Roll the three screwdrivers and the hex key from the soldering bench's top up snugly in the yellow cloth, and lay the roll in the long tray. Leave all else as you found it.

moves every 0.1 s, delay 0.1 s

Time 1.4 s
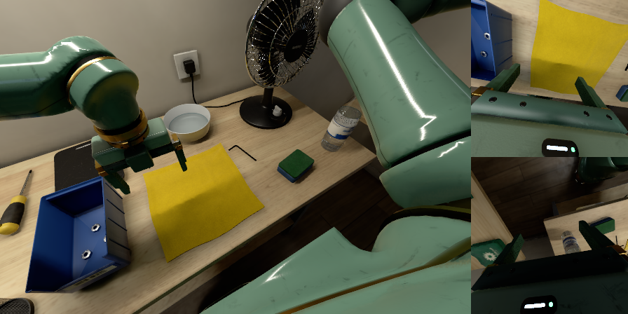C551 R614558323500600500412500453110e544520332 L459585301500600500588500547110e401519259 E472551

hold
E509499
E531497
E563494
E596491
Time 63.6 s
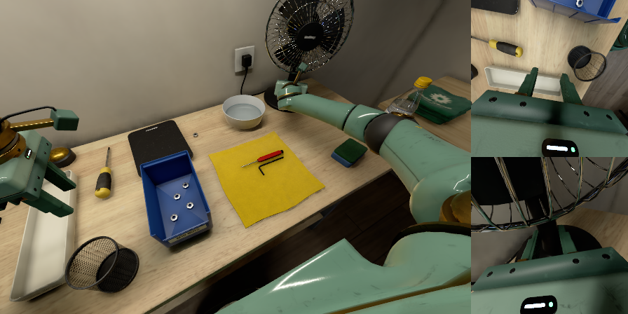C550 R560596430524523594597500476034e588567319 L424578287500600500542500409045e377546237 E475550

R509491493502494500500
R508489493502494499500
R507489493503493499500
R507491493502493500500
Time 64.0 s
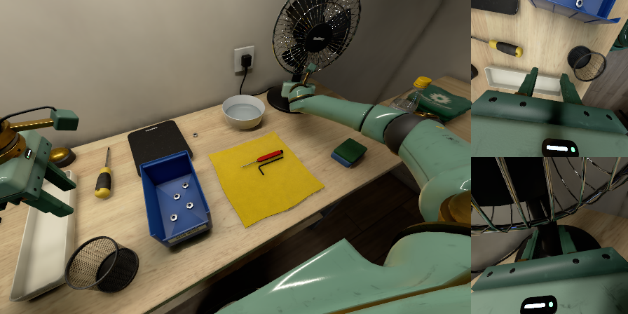C550 R564596428514523596599500486034e596564315 L424578287500600500542500409045e377546237 E475550

R507492494502494500500
R508493494502494499500
R508493494502494499500
R507493494502495500500
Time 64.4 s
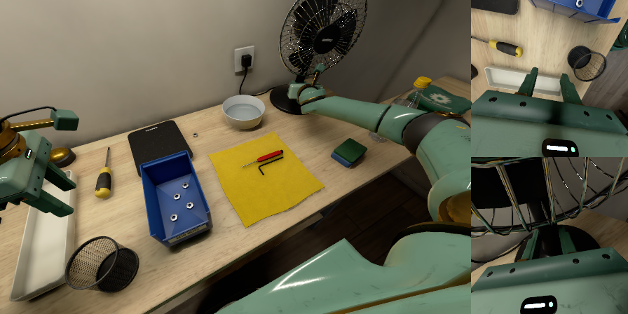C550 R567595426504523597600500496034e602562312 L424578287500600500542500409045e377546237 E475550

R506492494502496500500
R505493495501496500500
hold
hold
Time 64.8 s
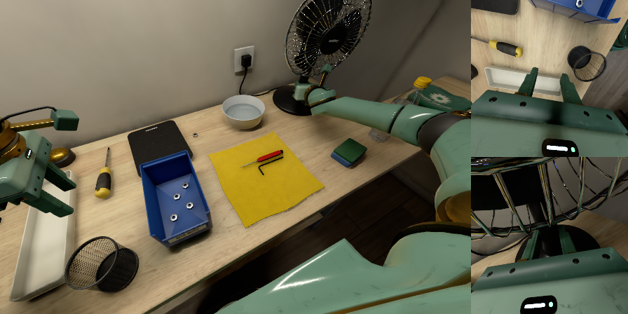C550 R569595424497523597600501503034e605560310 L424578287500600500542500409045e377546237 E475550

R500493498502500499500
R499493497503499500500
hold
R500494498502500500500
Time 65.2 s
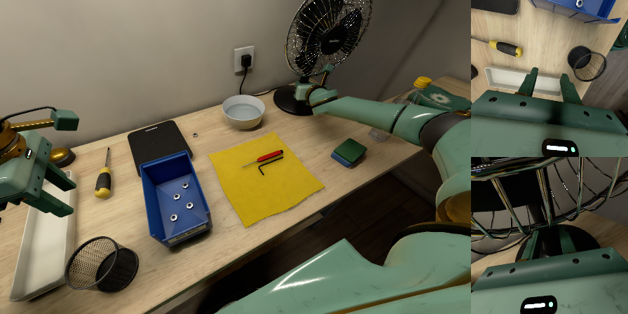C550 R569595424497522598600500503034e605561310 L424578287500600500542500409045e377546237 E475550

R500495498
hold
hold
R501494497501499500500
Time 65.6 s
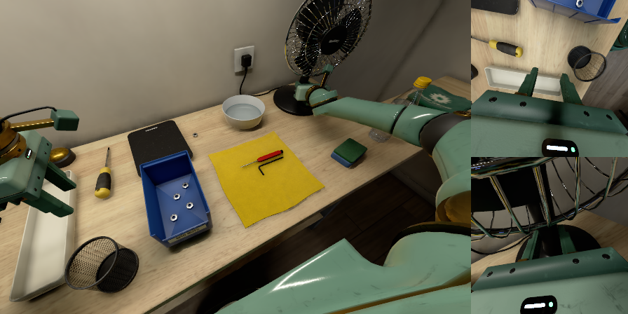C550 R569595424497522598600500503034e605561310 L424578287500600500542500409045e377546237 E475550

R503495496501497500500
R505496495502496500500
R506496494502495500500
R506497493502494500500
